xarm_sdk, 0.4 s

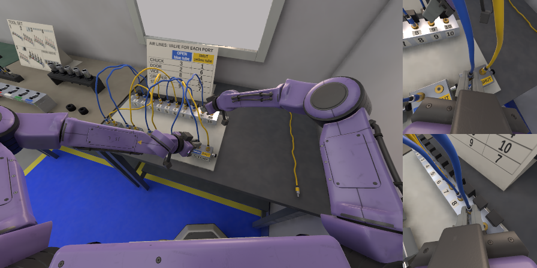R 693 -35 943, 54 46 -71, 65 -76 0, 11. L 476 8 944, 45 -54 -71, -77 -64 0, 11. Base. Camera 124 -3 1486, 60 -2 -80, -3 -100 0
right.set_servo_cartesian([693.2, -35.4, 942.8, -180.0, -45.0, 40.8])
right.set_gripper_position(104)
left.set_servo_cartesian([476.4, 7.5, 944.3, 180.0, -44.9, -50.3])
left.set_gripper_position(104)
base.move(0.0, 0.0, 0.0)

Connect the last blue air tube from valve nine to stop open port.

right.set_servo_cartesian([693.4, -35.2, 936.0, -180.0, -45.0, 40.8])
right.set_gripper_position(5)
left.set_servo_cartesian([476.4, 7.6, 938.0, 179.9, -44.9, -50.2])
left.set_gripper_position(4)
base.move(-0.1, 0.0, 0.0)
